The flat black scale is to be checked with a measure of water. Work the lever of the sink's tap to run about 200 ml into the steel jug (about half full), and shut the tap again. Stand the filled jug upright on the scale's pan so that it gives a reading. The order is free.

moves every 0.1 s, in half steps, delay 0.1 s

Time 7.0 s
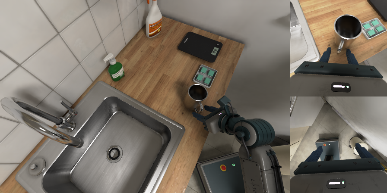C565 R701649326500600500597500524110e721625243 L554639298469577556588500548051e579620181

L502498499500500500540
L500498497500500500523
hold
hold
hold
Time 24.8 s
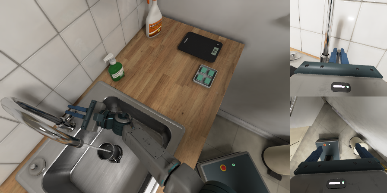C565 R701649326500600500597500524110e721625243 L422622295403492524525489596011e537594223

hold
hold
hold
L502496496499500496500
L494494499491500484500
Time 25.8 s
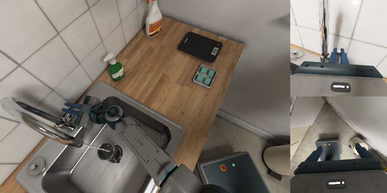C565 R701649326500600500597500524110e721625243 L419621297404516523523496597011e534591222

L472496516472502458500
L473498514473502460500
L478498511477500468500
L483498507482500476500
L491498504489500485500
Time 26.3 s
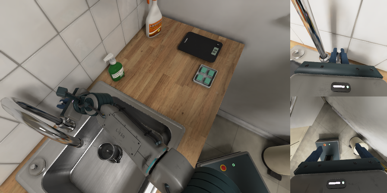C565 R701649326500600500597500524110e721625243 L413622301413546519524506597011e529581231

hold
hold
L497494500
hold
hold
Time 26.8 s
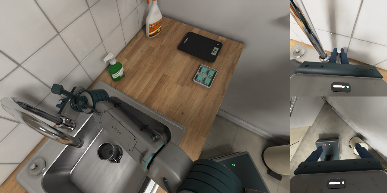C565 R701649326500600500597500524110e721625243 L413622301415550517524507597011e528577235

L502498499500500500500
hold
hold
hold
L502496499
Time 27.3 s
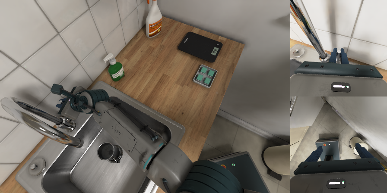C565 R701649326500600500597500524110e721625243 L413622301415550518524507597011e528578234

hold
hold
hold
L503496498500500500500
hold
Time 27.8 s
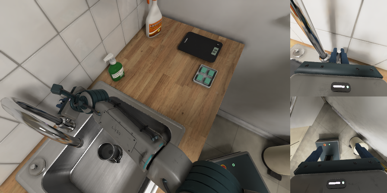C565 R701649326500600500597500524110e721625243 L413622301416551518524506597011e528578234

hold
hold
hold
L503496498500500500525
hold
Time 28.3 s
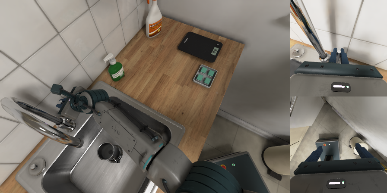C565 R701649326500600500597500524110e721625243 L413622301416551518524506597011e528578234

hold
hold
hold
hold
L508490497498500501500
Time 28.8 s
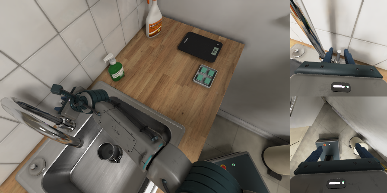C565 R701649326500600500597500524110e721625243 L413622301416551518524506597036e528578234

L518482494497502502500
L537472490498502504500
L566462482501500504500
L590472471502502503500
L609500460502504496500
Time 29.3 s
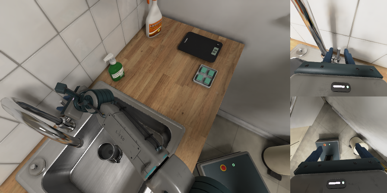C565 R701649326500600500597500524110e721625243 L419618300415549518524508597036e528582226

L614534449500506490500
L611566445498508484500
L600584437498508480500
L589594428497510475500
L575596416496510474540
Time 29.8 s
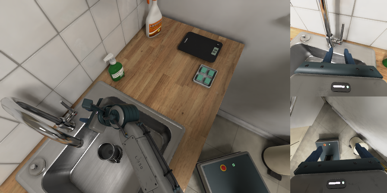C565 R701649326500600500597500524110e721625243 L440628290420556521529506596036e530590202

L559592401495512469540
L539584390495512469540
L519572390495512469540
L504558400496510474540
L497540421496508478540
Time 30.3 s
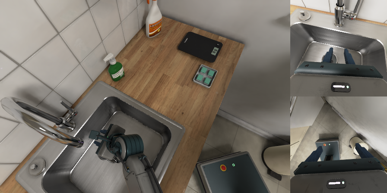C565 R701649326500600500597500524110e721625243 L449644272433570525537503593036e527584181

L497524445498506484540
L499510468499504491540
L501502484500502497540
L501498492500500500534
hold
